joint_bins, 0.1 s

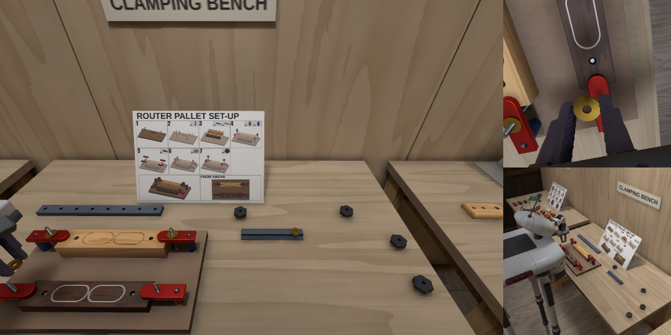R joints -104 99 82 88 81 98 104, 528 473 144, 1 0 -100, -100 0 -1, 25. Torso joints 554. Base. Head 0 37. Camera 257 0 580, 80 0 -60, 0 -100 0

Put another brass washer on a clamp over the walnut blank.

128 127 130 122 130 127 134 0 128 128 128 128 128 128
